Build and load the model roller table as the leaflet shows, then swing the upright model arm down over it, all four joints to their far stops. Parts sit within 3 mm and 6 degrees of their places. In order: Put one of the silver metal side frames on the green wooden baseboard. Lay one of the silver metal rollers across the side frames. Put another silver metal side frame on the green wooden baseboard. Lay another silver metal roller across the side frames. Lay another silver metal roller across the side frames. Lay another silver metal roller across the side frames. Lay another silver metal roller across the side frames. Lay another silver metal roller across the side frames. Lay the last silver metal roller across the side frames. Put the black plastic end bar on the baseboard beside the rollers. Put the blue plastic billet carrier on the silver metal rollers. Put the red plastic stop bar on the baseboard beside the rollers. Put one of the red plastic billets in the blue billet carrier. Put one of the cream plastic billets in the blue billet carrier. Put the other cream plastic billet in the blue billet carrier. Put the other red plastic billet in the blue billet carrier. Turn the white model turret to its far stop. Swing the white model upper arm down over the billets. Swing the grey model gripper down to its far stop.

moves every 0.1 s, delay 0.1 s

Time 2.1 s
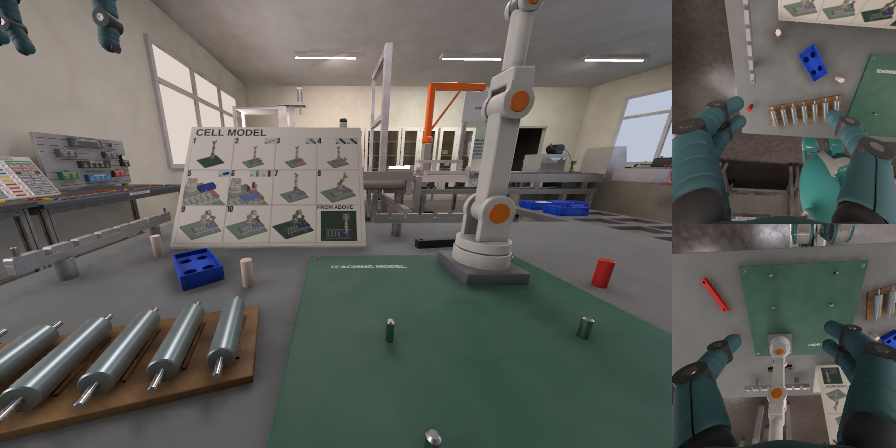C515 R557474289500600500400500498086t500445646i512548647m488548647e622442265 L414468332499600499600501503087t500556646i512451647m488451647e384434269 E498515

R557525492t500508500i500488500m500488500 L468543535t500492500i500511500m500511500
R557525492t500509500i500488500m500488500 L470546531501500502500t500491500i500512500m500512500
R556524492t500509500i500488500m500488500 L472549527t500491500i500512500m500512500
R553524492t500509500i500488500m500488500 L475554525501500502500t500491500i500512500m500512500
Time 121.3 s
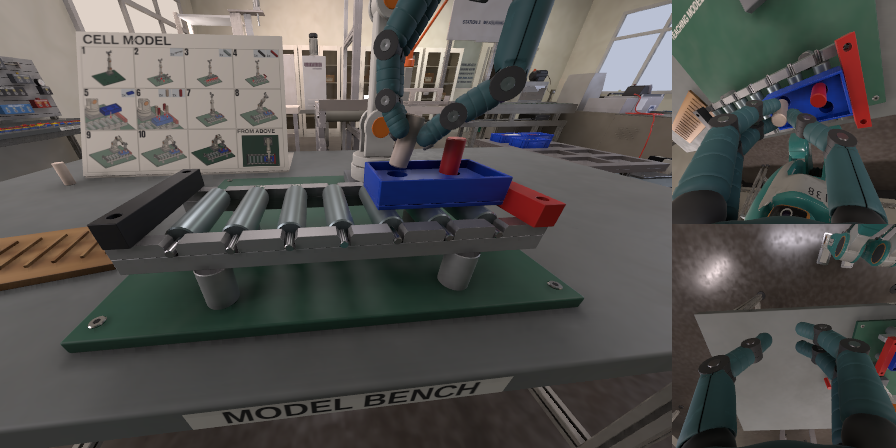C530 R601488272500600500400500490026t500478646i512521647m488521646e629431203 L516506300471596501587527459005t500510645i512488646m488488647e459441304 E503530

Lt500494498m500503499
hold
hold
hold
L500502500500500501500
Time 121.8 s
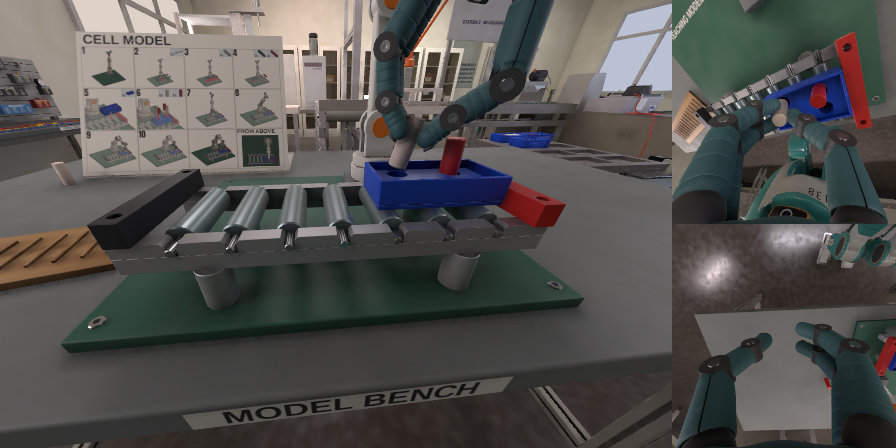C530 R601488272500600500400500490026t500478646i512521647m488521646e629431203 L516506300471596501587527459005t500511645i512488646m488488647e459441304 E503530

L500503500i500506498
L500503500499500501500
L501503500t500494498
L502502500500500500500t500495498m500502499
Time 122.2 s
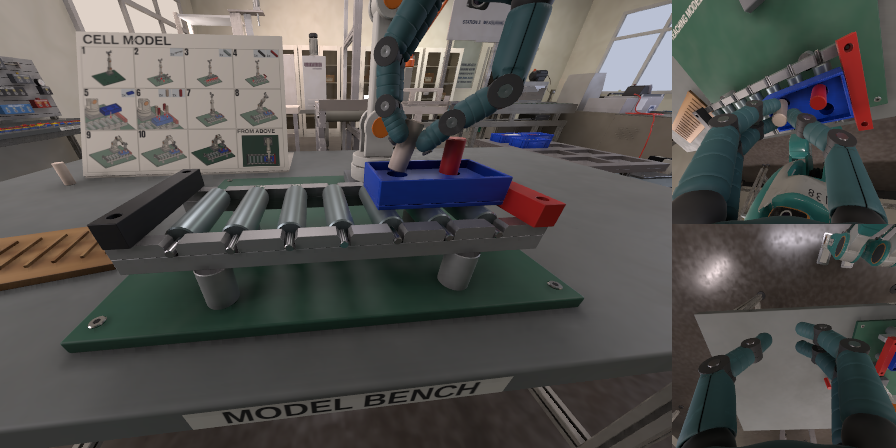C530 R601488272500600500400500490026t500478646i512521647m488521646e629431203 L516507300470595500587528459005t500511645i512488646m488488647e459441304 E503530

L502502500
L501502500i500506498
L498502500500500498500
L496502500501500494500
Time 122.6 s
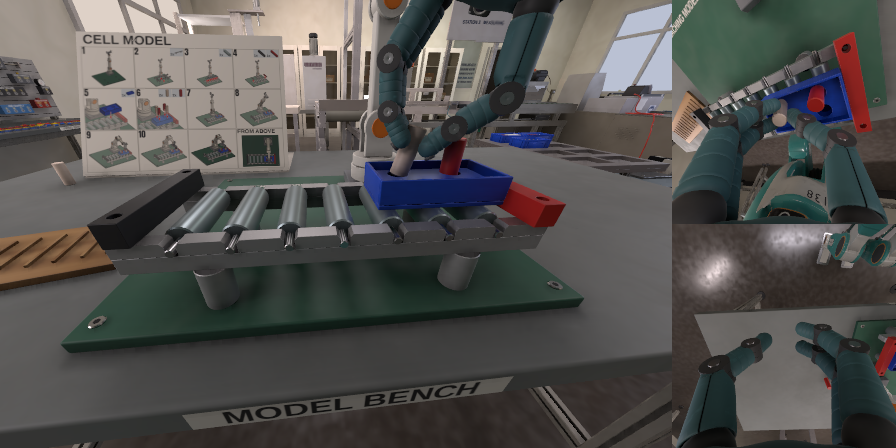C530 R601488272500600500400500490026t500478646i512521647m488521647e629431203 L516508300470595500587528459005t500511646i512488646m488488646e460442304 E503530

L495502500501500490500
L495501499501500488500
L495501499501500488500
L496502500501500490500
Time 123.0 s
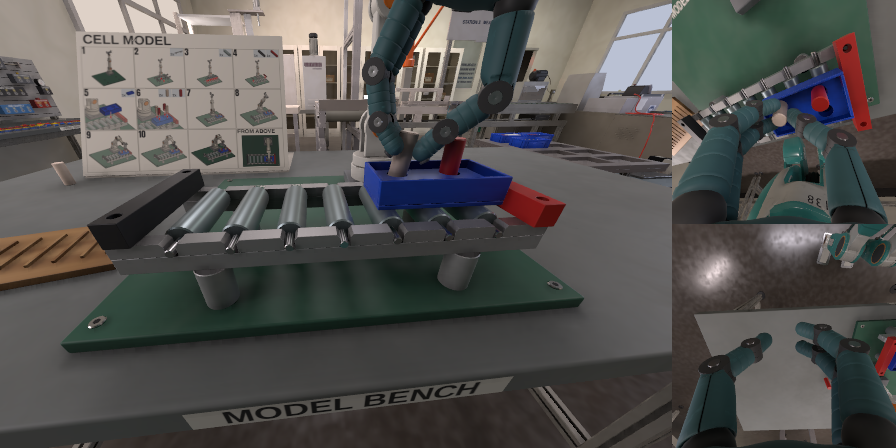C530 R601488272500600500400500490026t500478646i512521647m488521646e629431203 L515509300482598502590517459005t500511646i512488647m488488646e451442306 E503530

L498502500500500493500
L499502500500500496500
hold
hold
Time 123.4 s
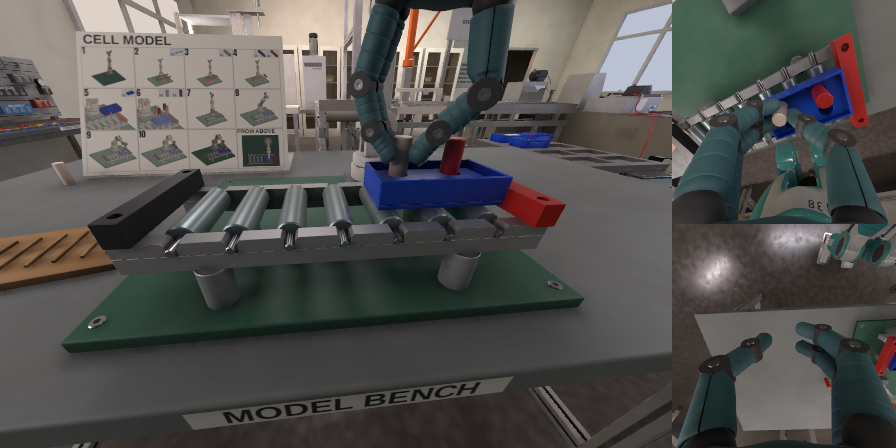C530 R601488272500600500400500490026t500478646i512521647m488521646e629431203 L514510300494600503591507460005t500511646i512488647m488488646e444444307 E503530

hold
R495500508t500501500i500499500m500499500 L500501500t500498499i500503499m500501500
R490500517 Lt500499500i500501500m500501500
R483500528 Lt500502500i500498500m500498500
